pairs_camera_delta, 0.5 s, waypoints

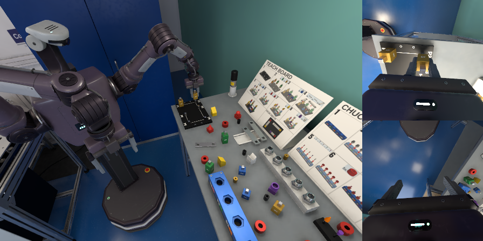R -208 126 572, 11 74 66, 76 -49 43, 110. L 92 -169 1133, 12 74 66, 96 -25 10, 27. Base. Camera 707, -11 -74 -66

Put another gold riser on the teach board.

R: position x=+0 y=+0 z=+0 | L: position x=-1 y=+9 z=+9 grip=-27 | base forward=+0 left=+0 turn_left=+0.0
